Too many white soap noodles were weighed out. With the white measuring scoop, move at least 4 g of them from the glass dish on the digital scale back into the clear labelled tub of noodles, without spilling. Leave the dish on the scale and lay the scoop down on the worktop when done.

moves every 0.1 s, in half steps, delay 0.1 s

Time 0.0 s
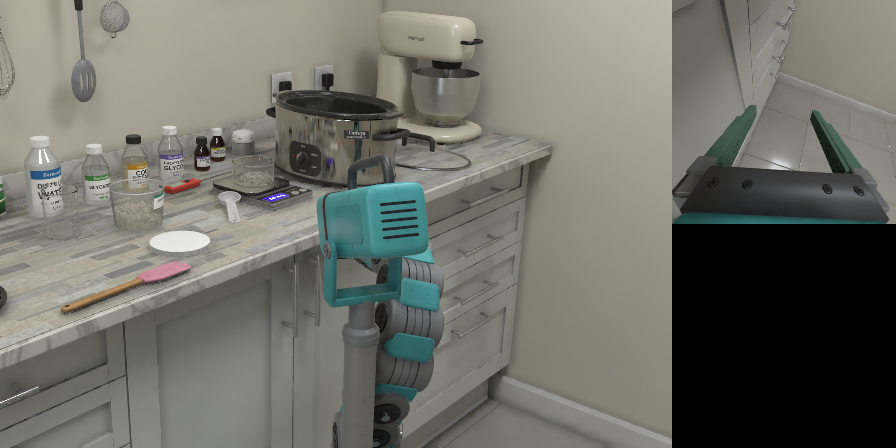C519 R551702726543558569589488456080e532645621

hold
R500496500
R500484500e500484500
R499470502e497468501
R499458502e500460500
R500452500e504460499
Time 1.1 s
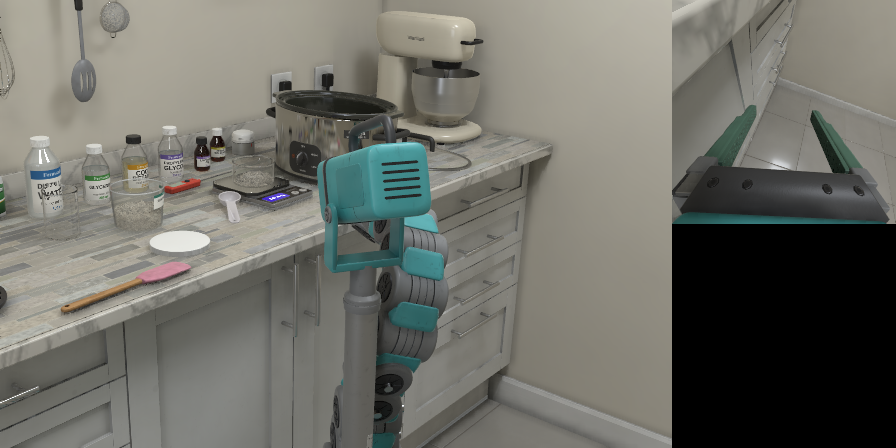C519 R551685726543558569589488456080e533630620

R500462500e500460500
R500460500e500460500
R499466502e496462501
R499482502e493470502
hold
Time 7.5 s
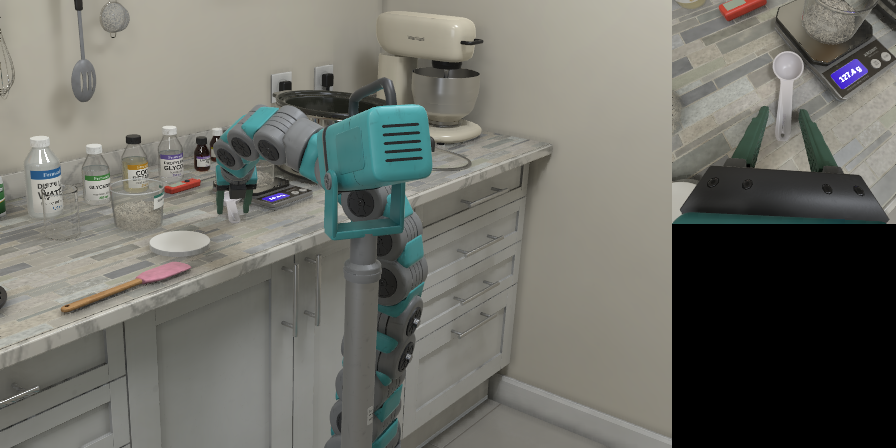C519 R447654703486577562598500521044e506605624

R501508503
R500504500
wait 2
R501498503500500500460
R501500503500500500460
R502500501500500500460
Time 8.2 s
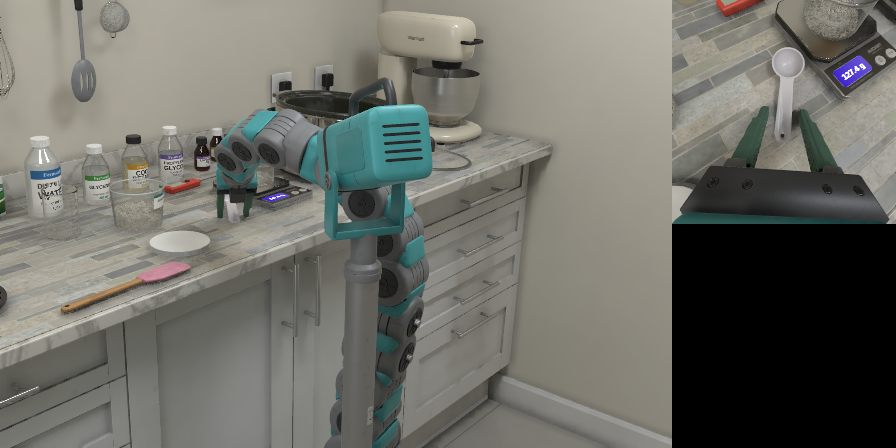C519 R447655703486577563598500521044e507606624

hold
R500498500500500500463
hold
R501500503
hold
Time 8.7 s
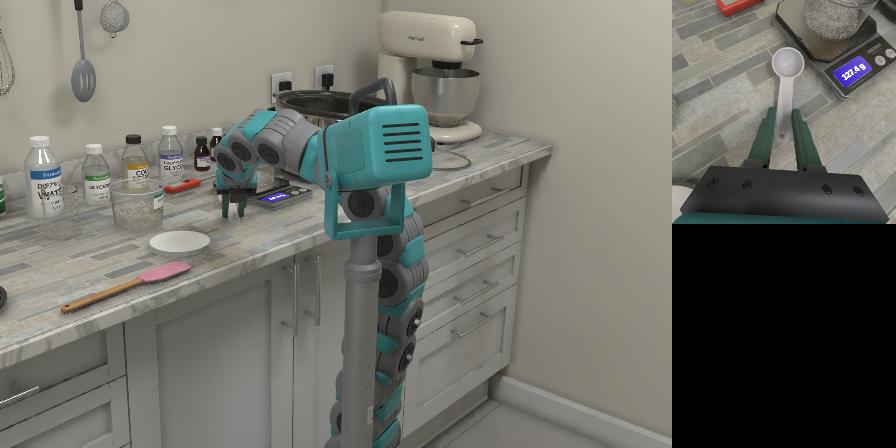C519 R447655703486577563598500521022e506606624

hold
hold
R501484496501502503500
R501468492501506504500
R498460493501510509500
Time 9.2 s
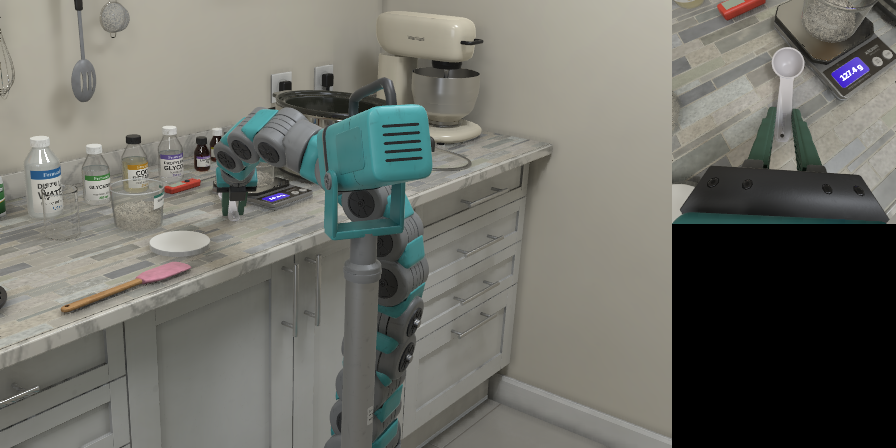C519 R447653702486576563598501520022e507605624

R493456502502514513500
R486446518501524521500
R477436532502534534500
R474442540502540540500
R480450544501542542500
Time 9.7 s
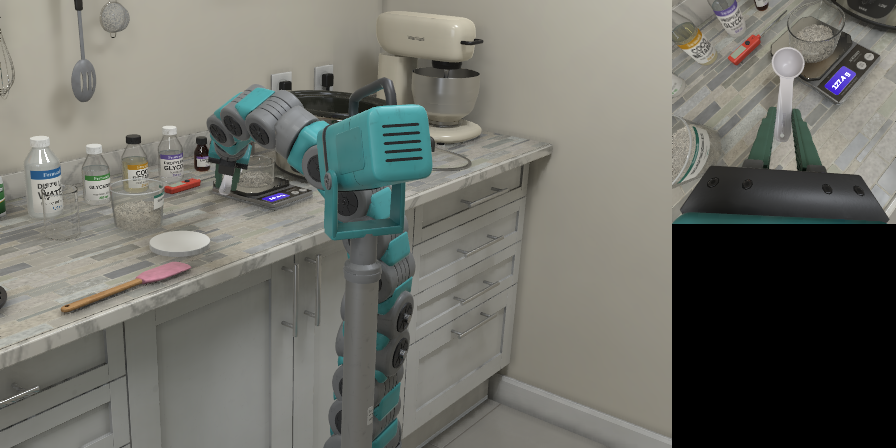C519 R443638706485573567597523498022e501603623

R479468546500540544500
R481476546500538544500
R487480546498538546500
R488480549498538546500
R490478549498536546500
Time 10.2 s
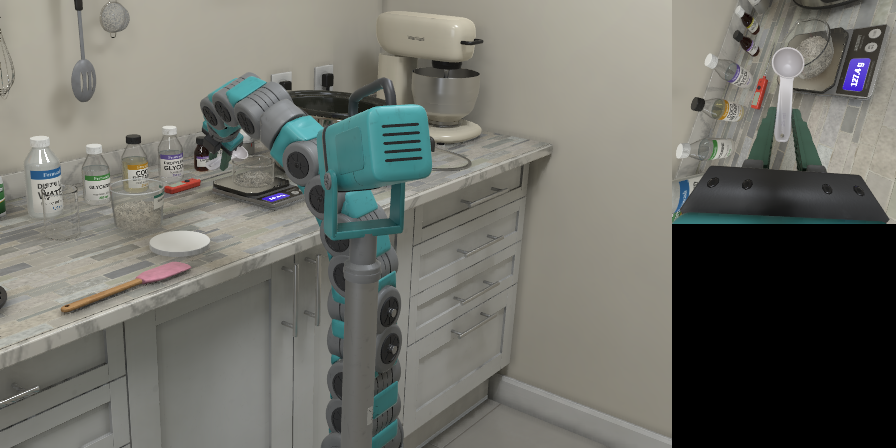C519 R438630718482567572572558463022e493603628

R492476550498534546500
R497474549498534546500
R499474548495536547500
R502474547492536546500
R504474547490534545500
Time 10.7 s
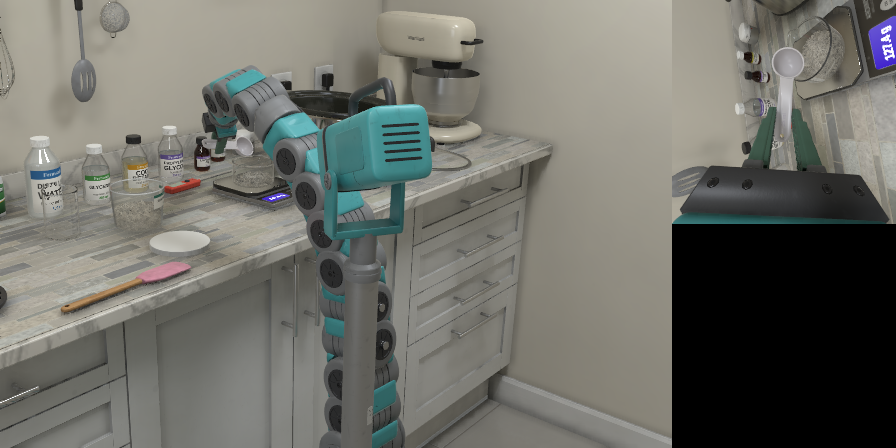C519 R436623732480562576525578443022e488603636

R506480546490534543500
R511480544490536543500
R514488542486536542500
R514492540487534540500
R509496524492520525500
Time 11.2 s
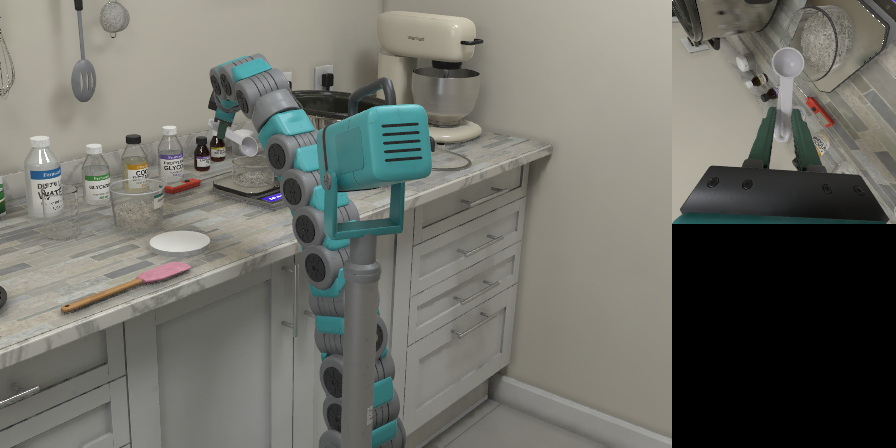C519 R438619744480563575472570434022e484605649

hold
hold
hold
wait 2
R504510508493510510500
R505524516485520520500
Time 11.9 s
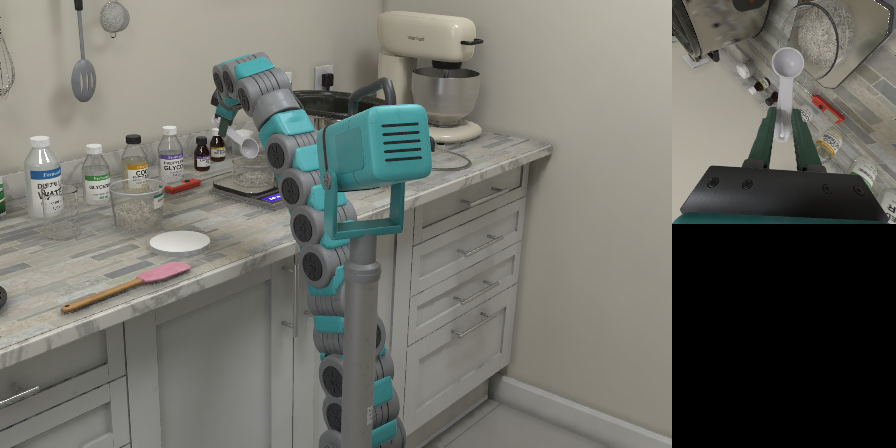C519 R438618746479563575464566434022e484606652

R506532521483522520500
R509530518486520518500
R511528512488518517500
R510526507489514513500
R505518497496500501500
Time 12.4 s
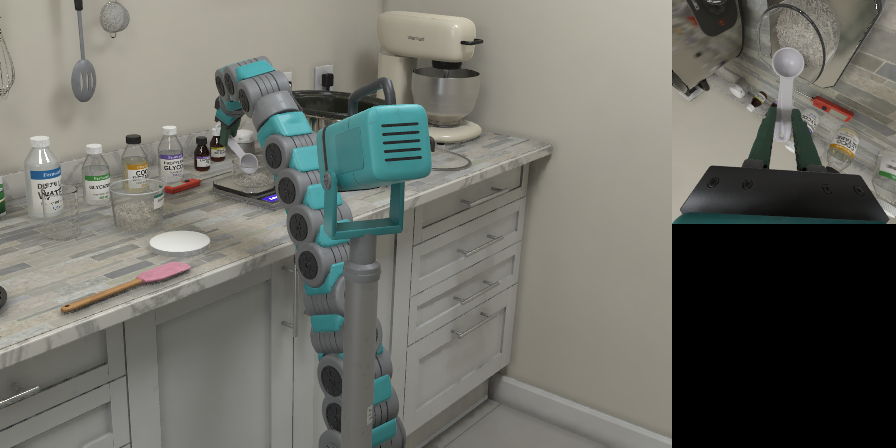C519 R440626751481569570441549436022e483608658

R502510486502488488500
R503508478506482483500
R504506474509478480500
R507508473506478481500
R511504474505484485500
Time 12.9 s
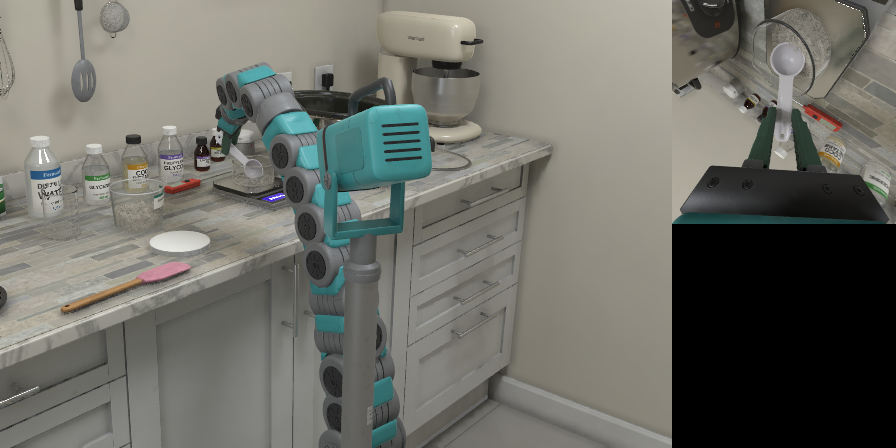C519 R440630747481569570453556432022e486607653

R512502481502492492500
R513500485499498497500
R516500488497498497500
R516498488
R514498490496500499500
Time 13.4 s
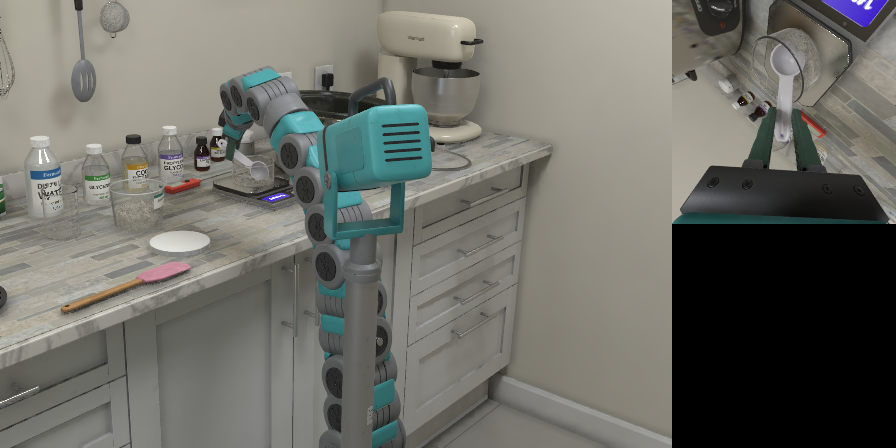C519 R443631742481570569464560429022e490605648

R511498491494500498500
R508500494492500498500
R505500497491498495500
R499502502487490487500
R494508504485484481500
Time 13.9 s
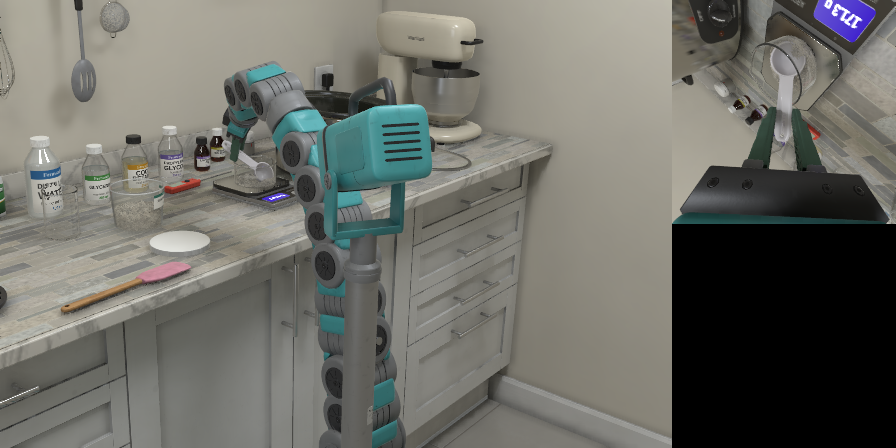C519 R446631740482574565466557425022e490605650

R495504503490482480500
R497502497495480482500
R501496492501476484500
R502498488506474483500
R502500488508474482500
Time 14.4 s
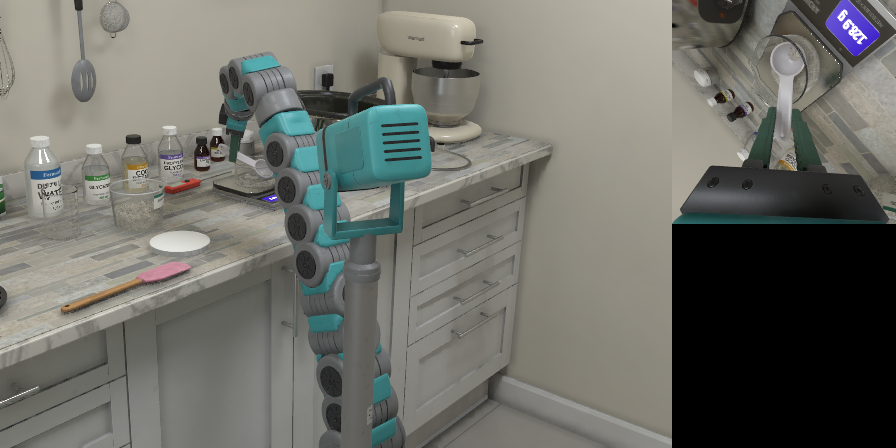C519 R444632740484581556491555417022e483607658

R502500486506472481500
R502496486506472481500
R502496488506472481500
R504498487510474482500
R504498487513476485500
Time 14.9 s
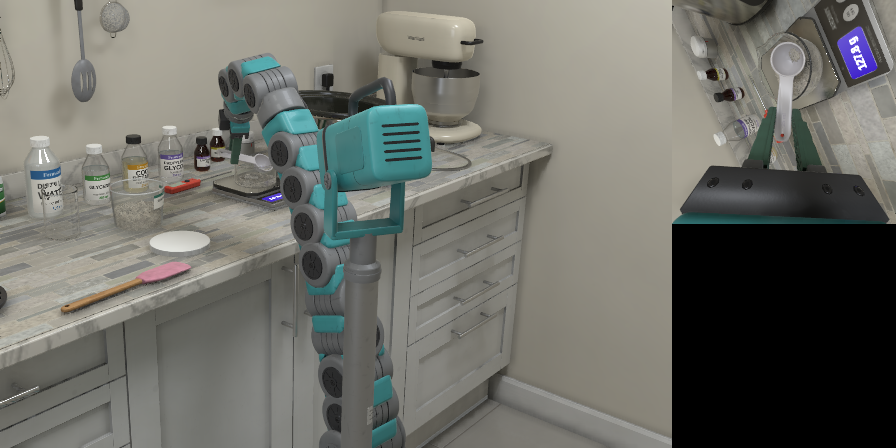C519 R444632736484581557523559423022e485606654

R507494485519476487500
R506492487525478489500
R508494488523478487500
R507496490520478483500
R509498492514478482500
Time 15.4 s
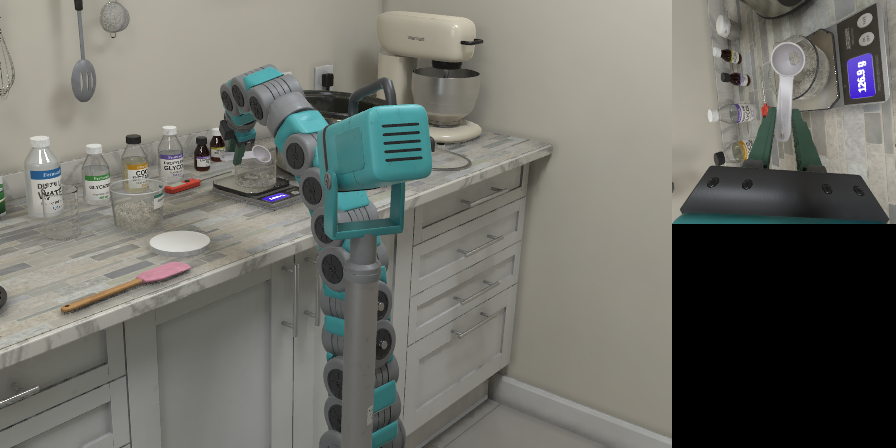C519 R445631733482571568547567442022e493603641

R511498491511478480500
R513496492509476478500
R513496494510476476500
R512500495510478476500
R512502495507478477500
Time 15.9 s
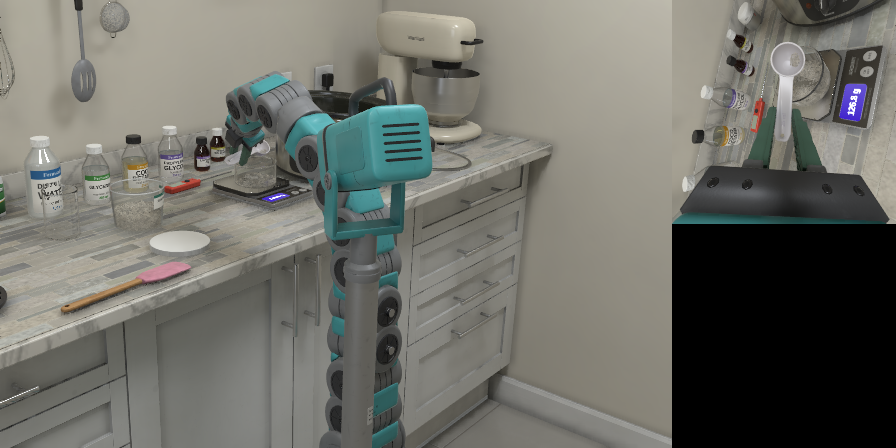C519 R448631730480567571571560463022e499603636

R509500497504486487500
R504498499501496496500
hold
hold
hold
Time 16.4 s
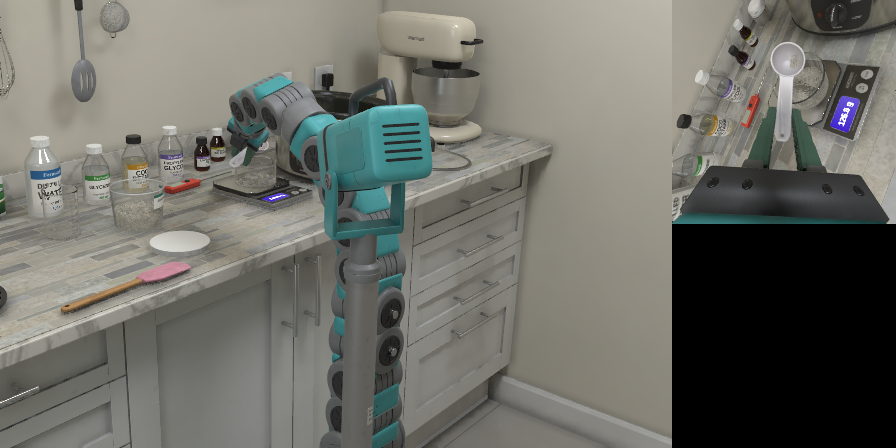C519 R449631730480567572581553473022e501603636

hold
hold
R504498499
hold
hold
hold
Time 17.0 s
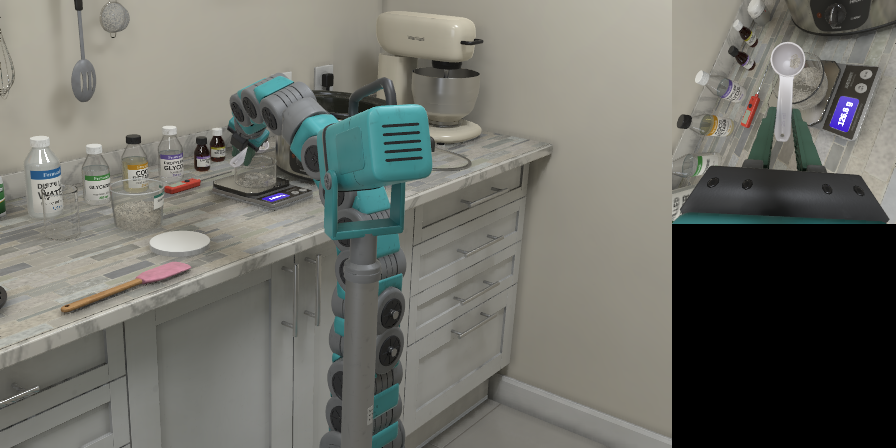C519 R449631730480567572581553473022e501603635

R492502504498506518500
R483502507496512539500
R483500507492514546500
R483494507489512547500
R487496508487512548500
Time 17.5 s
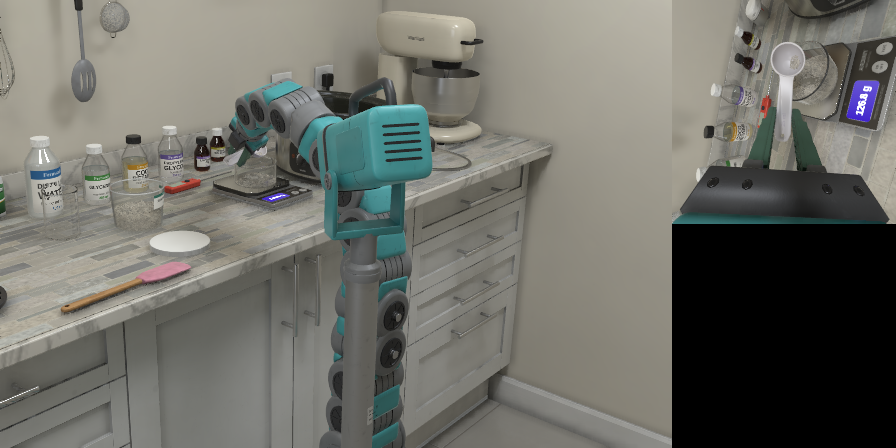C519 R446631731469563571561571464022e504603636

R489494509485512548500
R493492510483510545500
R496486511481508544500
R501484511479508546500
R504486514474508546500
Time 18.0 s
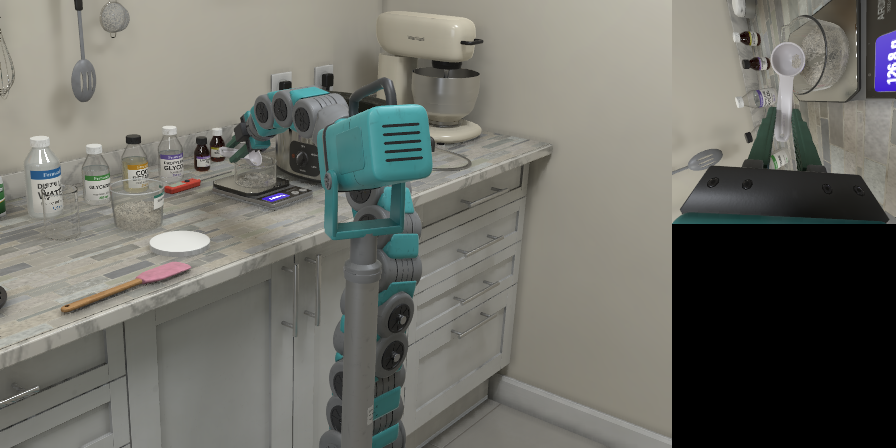C519 R443629734449556566522582447022e514605641

R508484515470508547500
R509482518469508545500
R511486518467506542500
R513492519467504538500
R511496518471502533500
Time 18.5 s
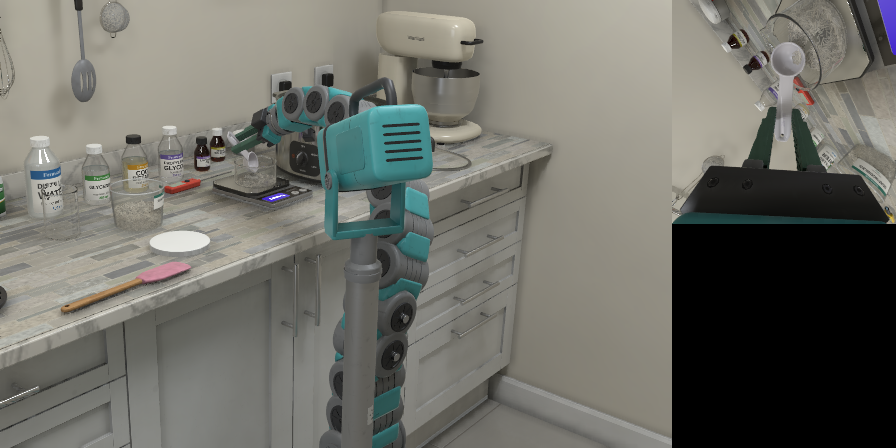C519 R445625738431548554485564425022e526609651

R509500518474502527500
R508504515479502520500
R505508510483502513500
R503508505491500508500
R500506500
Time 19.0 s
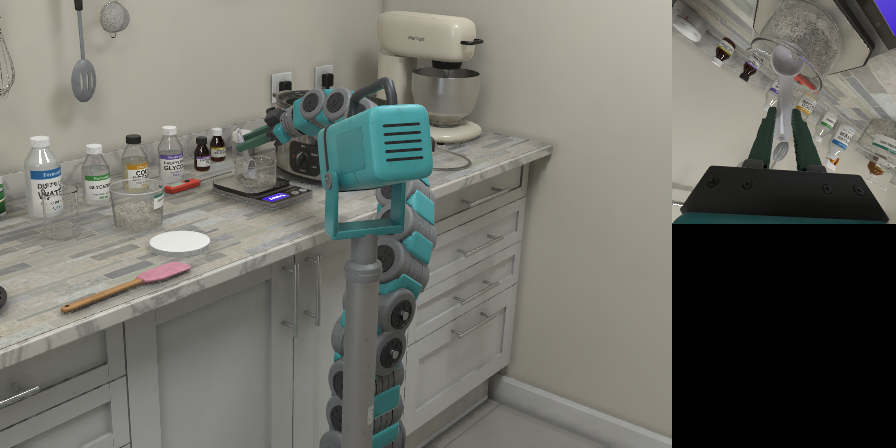C519 R448626743422543546472542414022e532614660

hold
hold
hold
hold
hold
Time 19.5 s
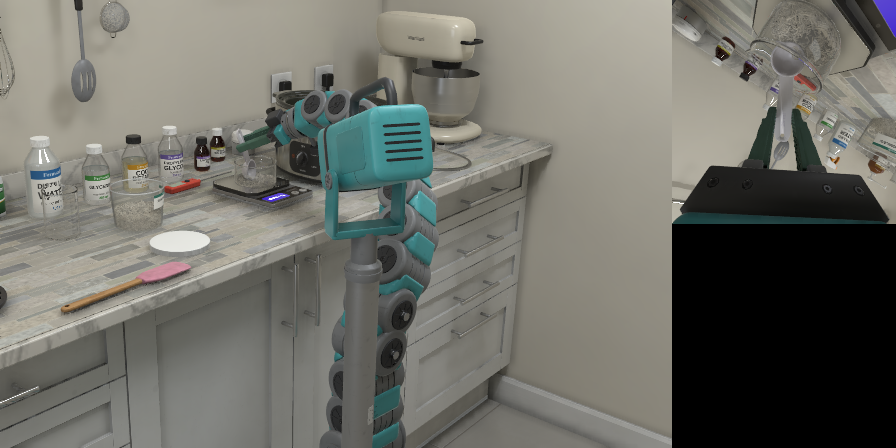C519 R448626742422542546472543414022e533615661

hold
hold
hold
hold
hold
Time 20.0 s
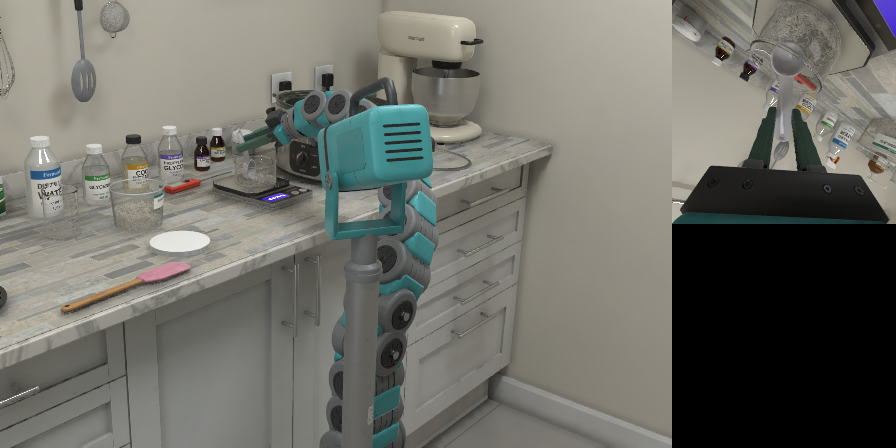C519 R448626742422542546472543414022e533615661

hold
hold
hold
hold
hold
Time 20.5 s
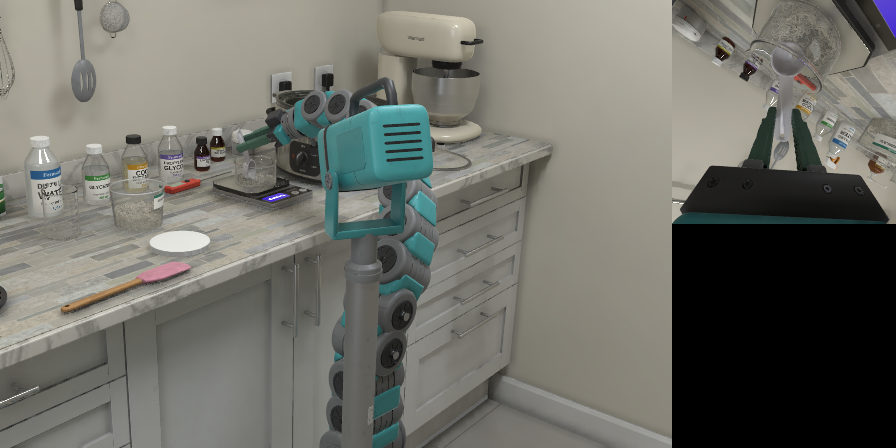C519 R448626742422542546472543414022e533615661

hold
hold
hold
hold
hold
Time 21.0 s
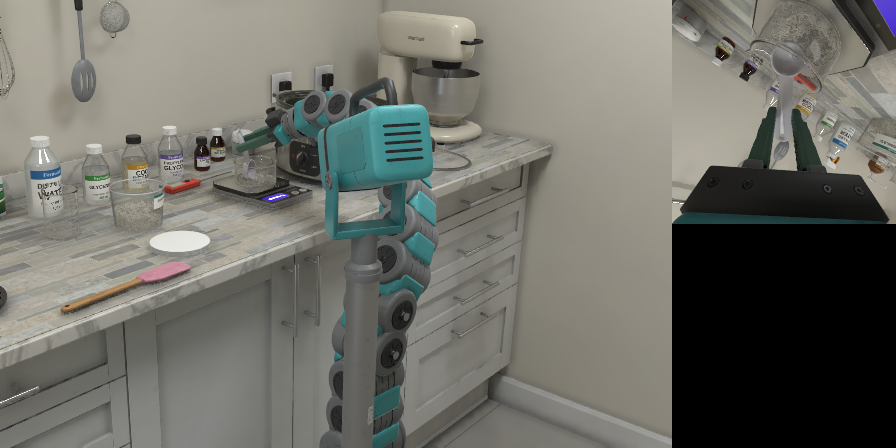C519 R448626742422542546472543414022e533615661

hold
hold
hold
hold
hold
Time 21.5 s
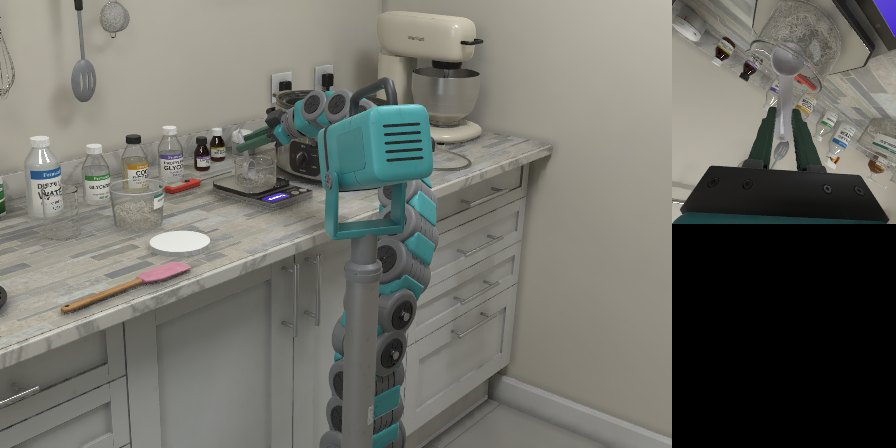C519 R448626742422542546472542414022e533615661

hold
hold
hold
hold
hold
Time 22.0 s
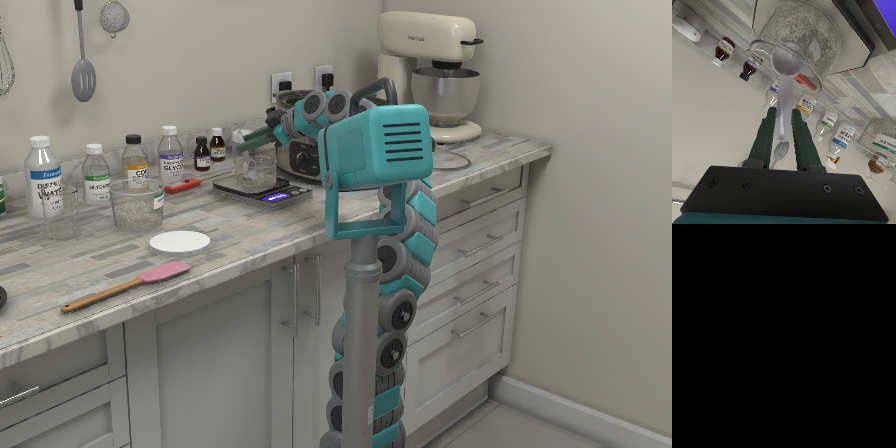C519 R448626742422542546472542414022e533615661

hold
hold
hold
hold
hold
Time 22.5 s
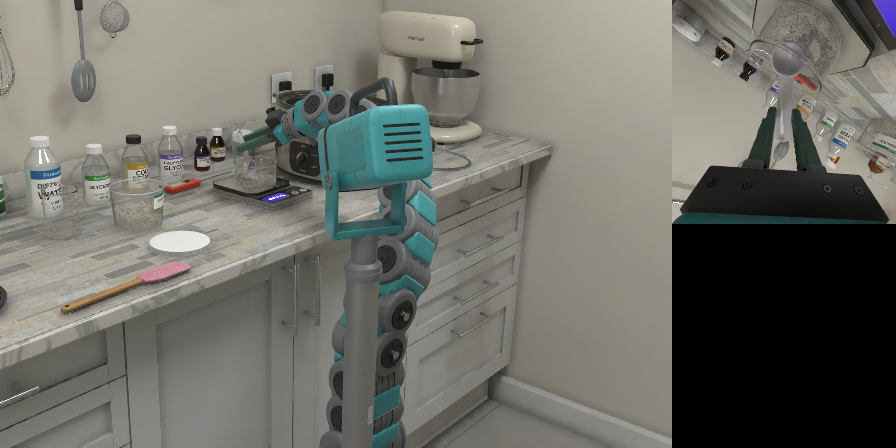C519 R448626742422542546472542414022e533615661

hold
hold
hold
hold
hold
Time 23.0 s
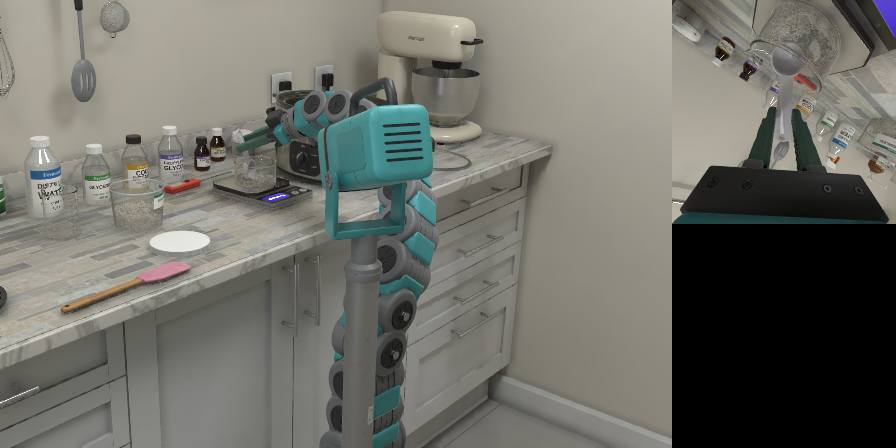C519 R448626742422542546472542414022e533615661

hold
hold
hold
hold
hold
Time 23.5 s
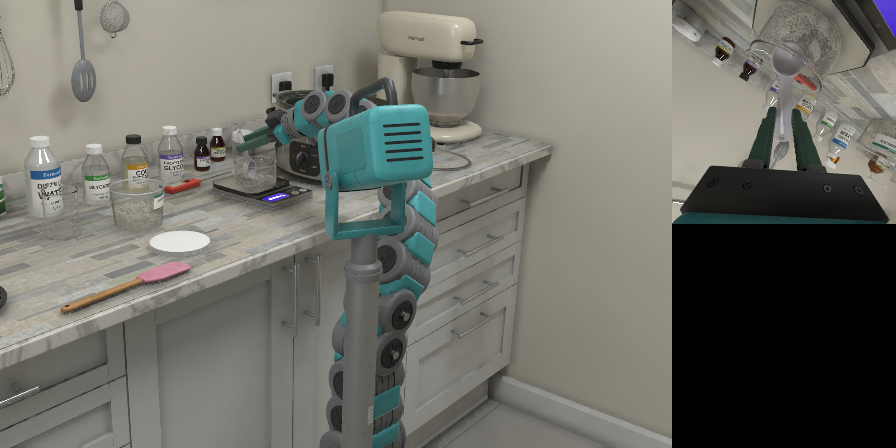C519 R448626742422542546472542414022e533615661

hold
hold
hold
hold
hold
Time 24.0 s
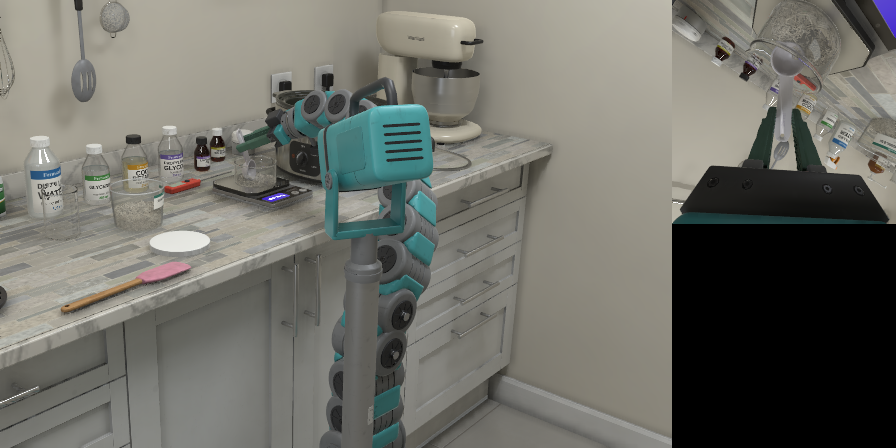C519 R448626742422542546472542414022e533615661

hold
hold
hold
hold
hold
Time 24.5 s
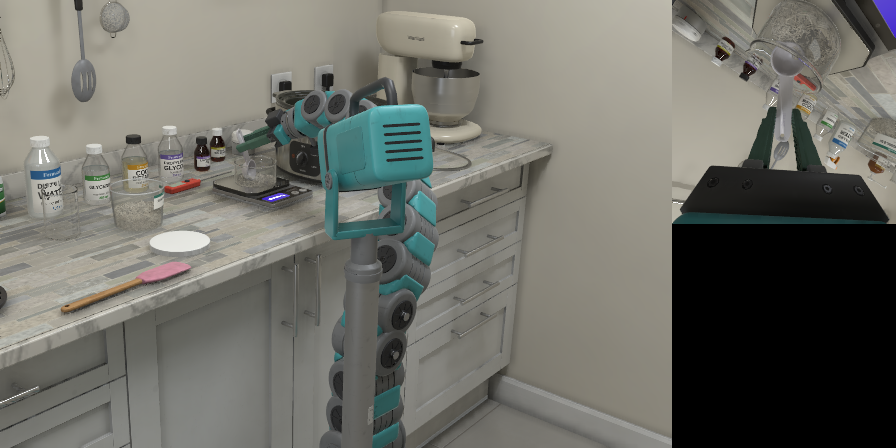C519 R448626742422542546472542414022e533615661

hold
hold
hold
hold
hold
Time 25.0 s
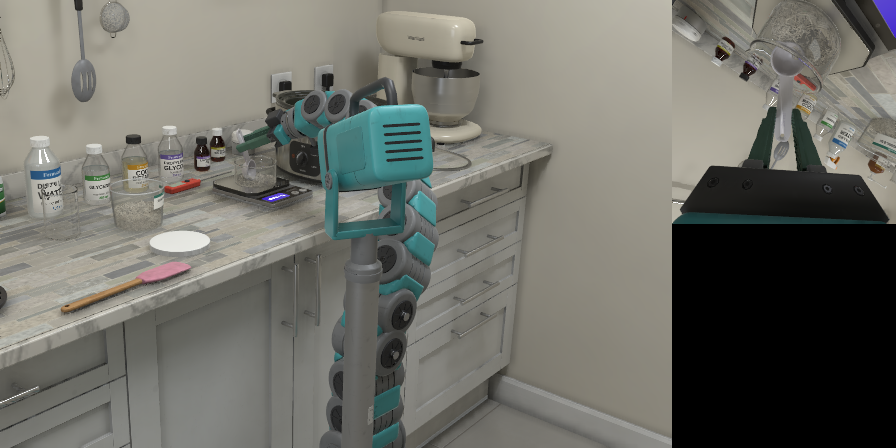C519 R448626742422542546472542414022e533615661

hold
hold
hold
hold
hold
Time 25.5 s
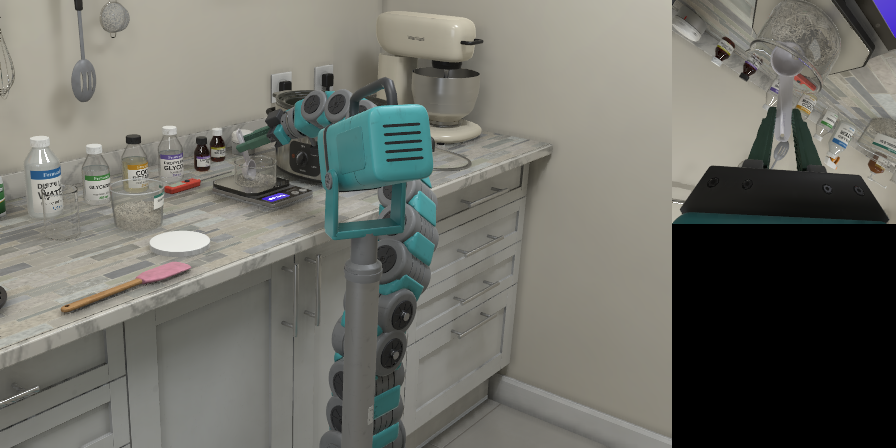C519 R448626742422542546472542414022e533615661

hold
hold
hold
hold
hold
